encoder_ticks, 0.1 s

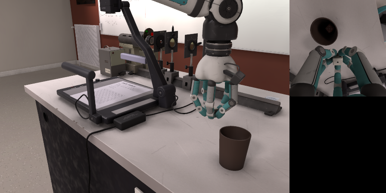R joints 83 74 35 0 70 -132, 148 -742 127, 0 0 -100, 66 75 0, 22, tips 0 -17 146, 16 -6 145, 11 15 146, -13 17 147, -18 -6 146. Torso joints 871. Camera -420 -603 379, 94 6 -35, 6 -100 -2
2996,2890,2451,2051,2850,542,22,0,-17,146,16,-6,145,11,15,146,-13,17,147,-18,-6,146,871

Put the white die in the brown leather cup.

3017,2952,2329,2049,2882,555,7,0,-4,138,0,5,134,-4,-2,133,2,-4,132,3,2,132,871
